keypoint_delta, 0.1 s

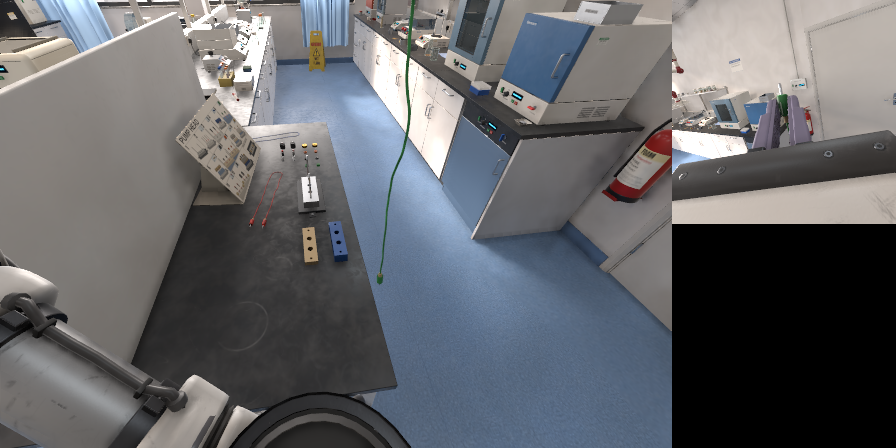R 65 -189 319, 82 -19 54, 55 0 -84, 11. Base. Head -8 44. Camera 659, 0 69 72, 100 0 0

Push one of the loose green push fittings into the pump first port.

R509501494506496489494496507 B500500500
